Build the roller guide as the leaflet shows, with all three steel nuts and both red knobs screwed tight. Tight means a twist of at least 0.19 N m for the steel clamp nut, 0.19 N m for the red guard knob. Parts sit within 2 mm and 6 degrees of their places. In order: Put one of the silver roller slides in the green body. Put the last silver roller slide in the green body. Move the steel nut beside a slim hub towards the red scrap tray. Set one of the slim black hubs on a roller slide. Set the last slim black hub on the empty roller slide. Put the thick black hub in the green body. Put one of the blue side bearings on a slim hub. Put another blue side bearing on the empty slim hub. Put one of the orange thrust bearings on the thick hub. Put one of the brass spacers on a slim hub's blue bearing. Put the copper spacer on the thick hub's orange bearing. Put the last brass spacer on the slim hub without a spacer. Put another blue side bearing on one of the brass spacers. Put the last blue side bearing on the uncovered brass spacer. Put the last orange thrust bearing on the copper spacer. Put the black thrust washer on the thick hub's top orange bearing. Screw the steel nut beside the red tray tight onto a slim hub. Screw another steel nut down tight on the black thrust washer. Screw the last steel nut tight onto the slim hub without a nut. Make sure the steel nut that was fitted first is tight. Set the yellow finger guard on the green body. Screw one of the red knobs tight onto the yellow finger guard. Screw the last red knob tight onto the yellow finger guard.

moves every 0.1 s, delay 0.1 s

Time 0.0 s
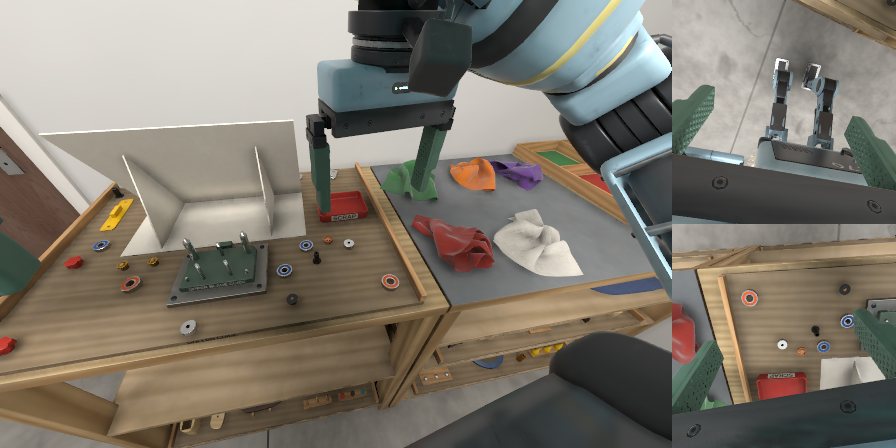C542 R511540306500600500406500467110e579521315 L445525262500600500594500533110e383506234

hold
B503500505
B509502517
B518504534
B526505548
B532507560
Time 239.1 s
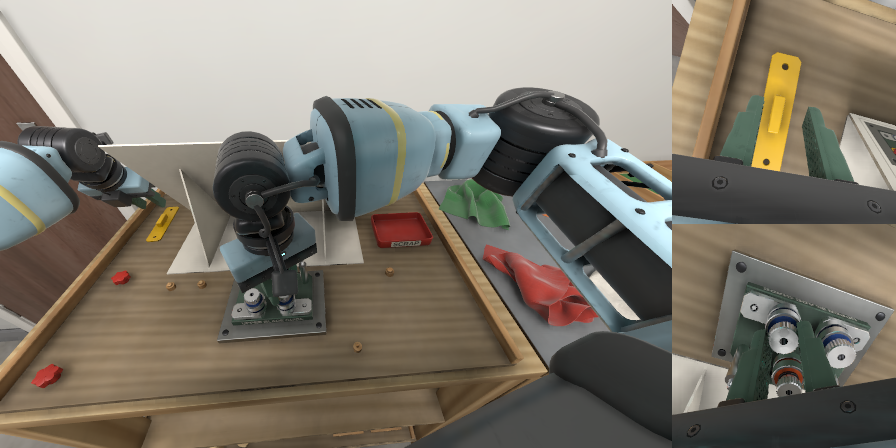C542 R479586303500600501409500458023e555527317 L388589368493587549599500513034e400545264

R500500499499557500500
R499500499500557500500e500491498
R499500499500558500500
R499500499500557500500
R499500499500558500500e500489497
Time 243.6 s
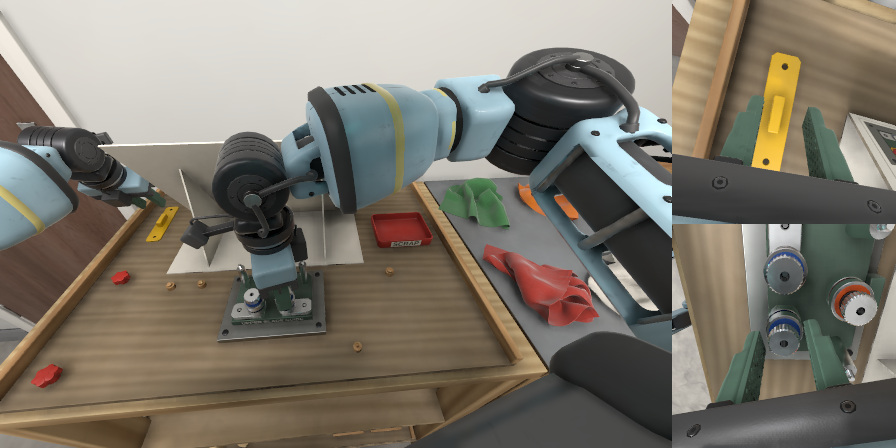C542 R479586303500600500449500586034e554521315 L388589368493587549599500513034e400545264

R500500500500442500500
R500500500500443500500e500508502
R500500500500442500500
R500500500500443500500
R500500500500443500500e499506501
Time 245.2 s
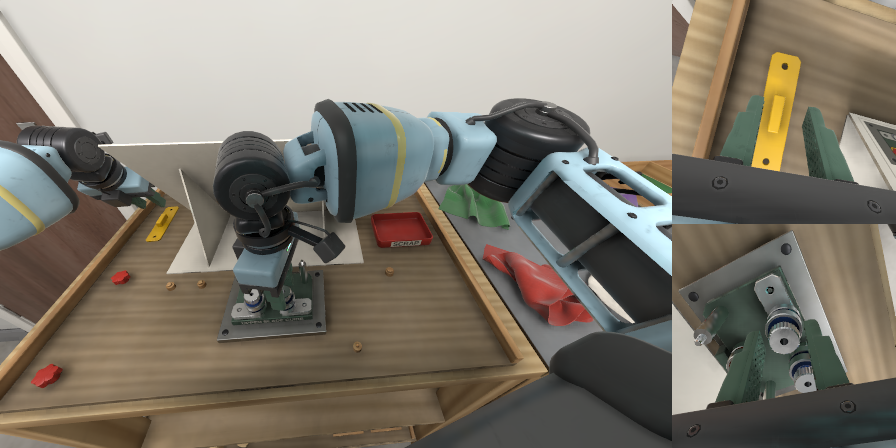C542 R479586303500600500487500401034e555531318 L388589368493587549599500513034e400545264

hold
hold
hold
R500500500500504500500
R500500500500524500500
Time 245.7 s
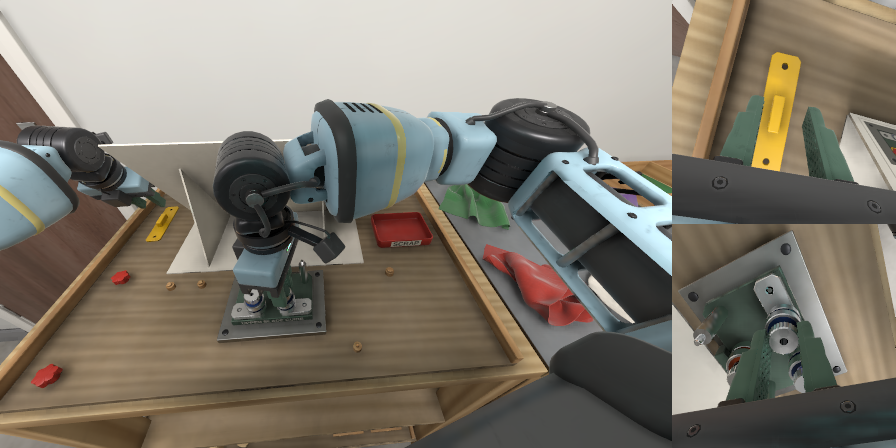C542 R479586303500600500485500401023e555531318 L388589368493587549599500513034e400545264

R500500500500546500500e500493500
R500500500500555500500
R500500500500557500500e499491498
R500500500500558500500
R500500500500557500500
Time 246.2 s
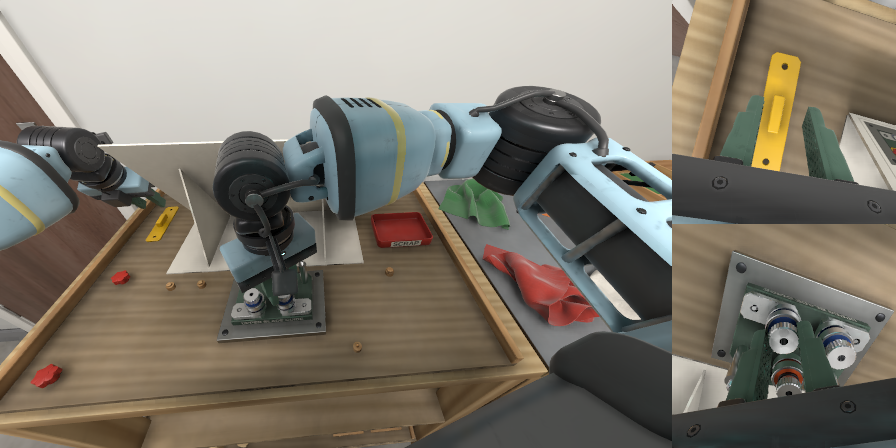C542 R479586303500600500409500458023e555527317 L388589368493587549599500513034e400545264

R500500500500557500500e500491498
R500500500500557500500
R499501500500557500500
R499501500500557500500e499492498
R499501500500557500500
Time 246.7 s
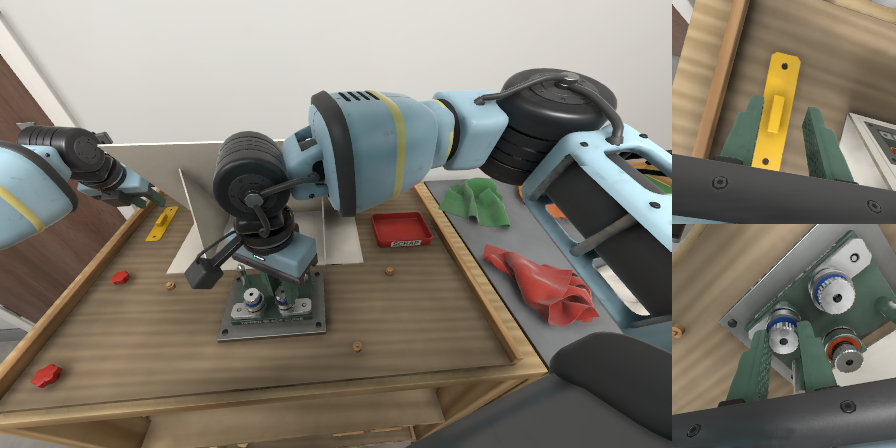C542 R479586303500600500420500560023e554523316 L388589368493587549599500513034e400545264

R499501499500558500500e500489497
R499501499500558500500
R499500499499558500500
R499501500500558501500e498489496
R499501500500557501500
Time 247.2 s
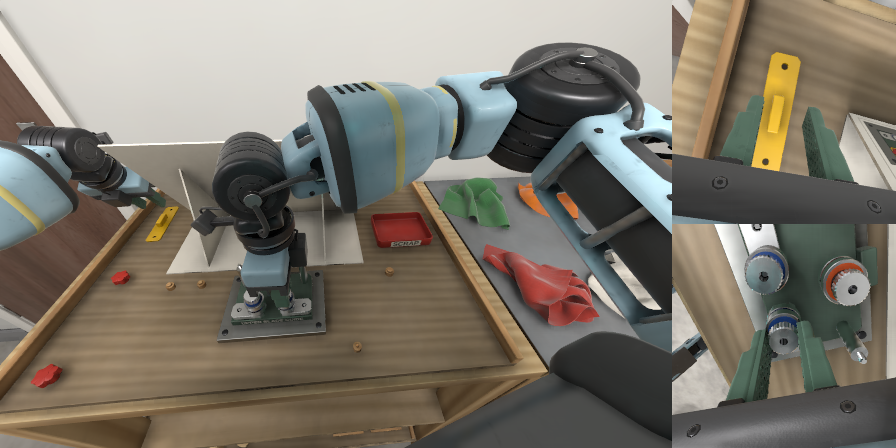C542 R479586303500600500517500599023e554517314 L388589368493587549599500513034e400545264

R499501500500557500500
R499500500500557500500e497488495
R499500500500558500500
R499500500500558500500e496485493
R499500501500557500500
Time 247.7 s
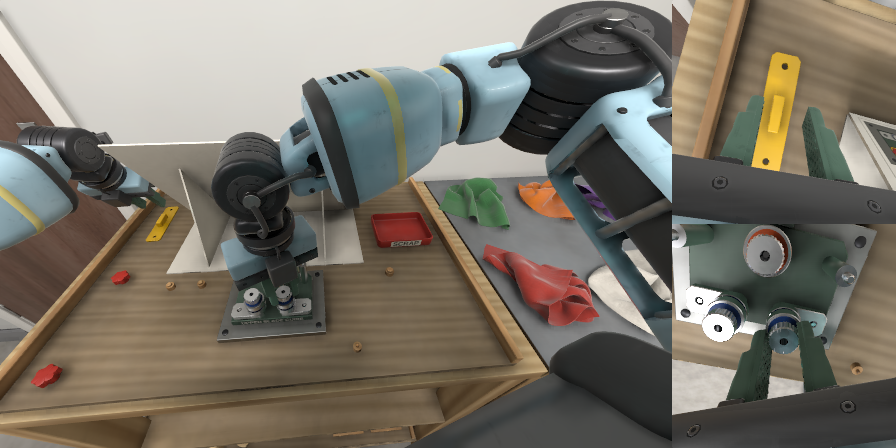C542 R479586302500600500595500531023e553511311 L388589368493587549599500513034e400545264

R499500501500557500500
R499500501500558500500
R499500501500557500500e495483490
R499500501500557500500
R499500501501554500500
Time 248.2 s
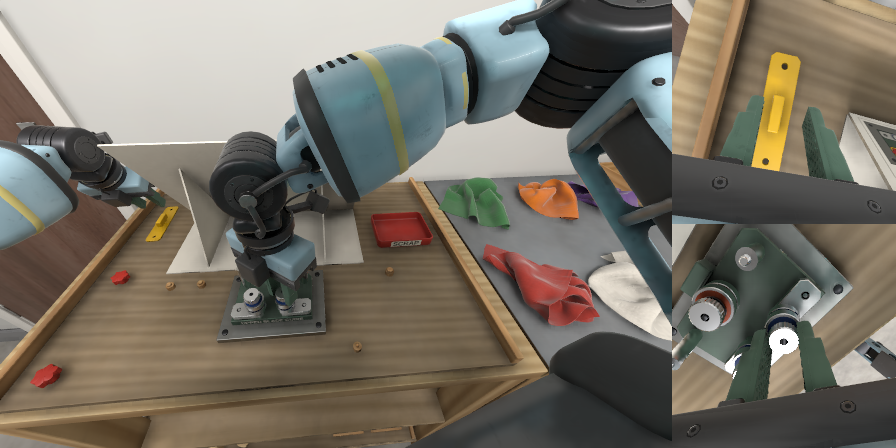C542 R479586303500600500573500431023e551502307 L388588367493587549599500513034e400545264

R500500501501534500500
R500500501500512500500
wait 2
R500500500500500500515
R500500500500500500511
hold
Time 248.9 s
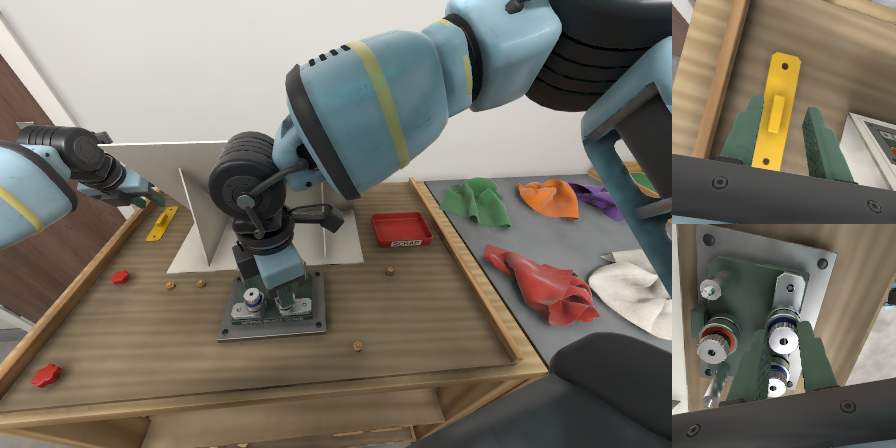C542 R479586302500600500548500412023e550500305 L388588367493587549599500513034e400545264

hold
hold
hold
R500500500500488500500
R500501500500467500500
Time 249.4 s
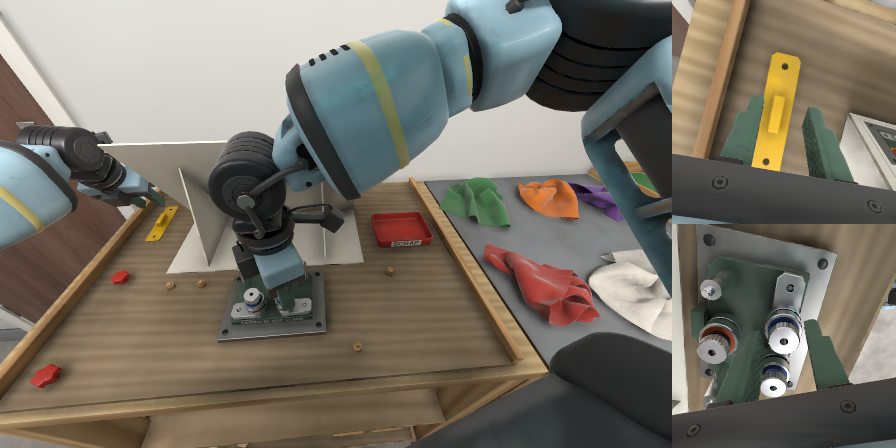C542 R479586302500600500550500414034e550501306 L388588367493587549599500513034e400545264

R500501500500452500500
R500500500500448500500
R500500500500448500500e504511507
R500500500500447500500
R500500500500447500500
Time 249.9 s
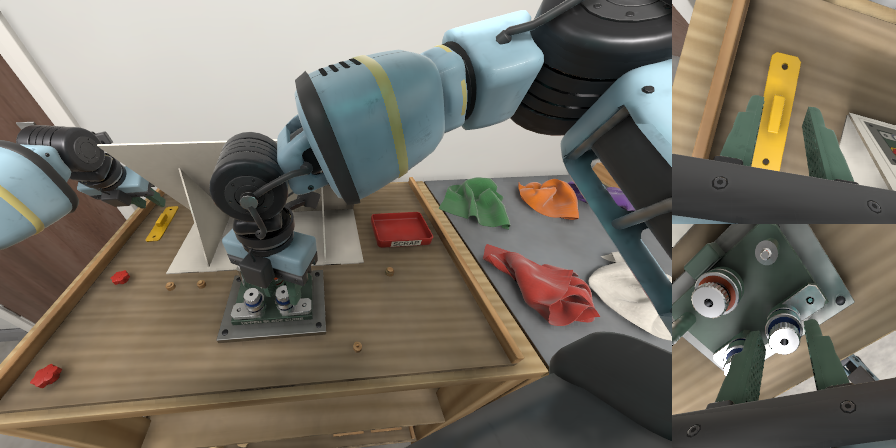C542 R479586303500600500599500486034e552508310 L388588368493587549599500513034e400545264

R500500500500447500500
R500500500500448500500
R500500500500448500500e502509504
R500500500500448501500
R500500500500447500500
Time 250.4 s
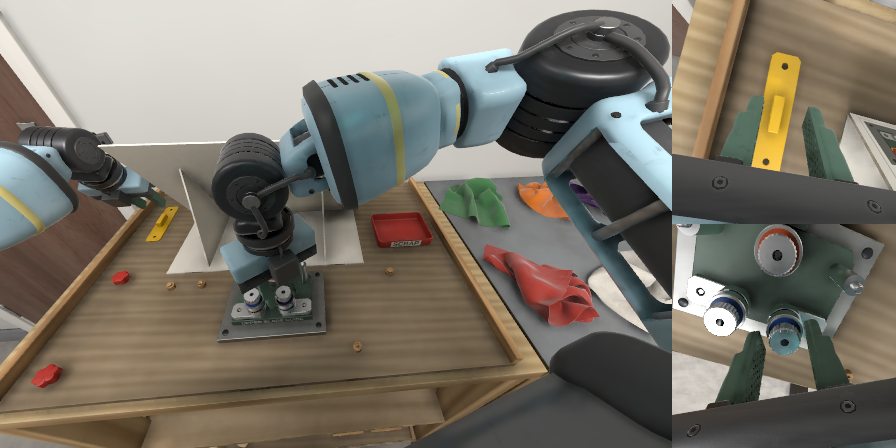C542 R479586303500600500566500575034e554515313 L388589368493587549599500513034e400545264

R500500500500447500500
R500500500500448500500
R500500500500447500500e501509503
R500500500500447500500
R500500500500459500500
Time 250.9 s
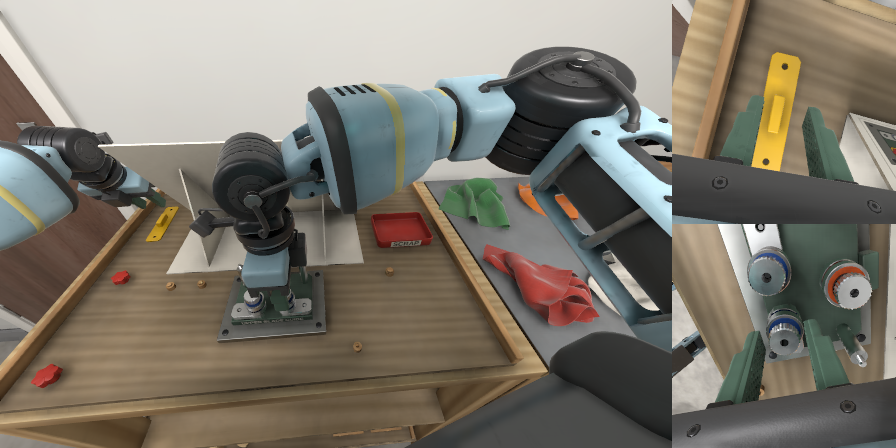C542 R479586302500600500472500596034e554521315 L388589368493587549599500513034e400545264

R500500500500481500500
hold
hold
R500501500500500500466
hold
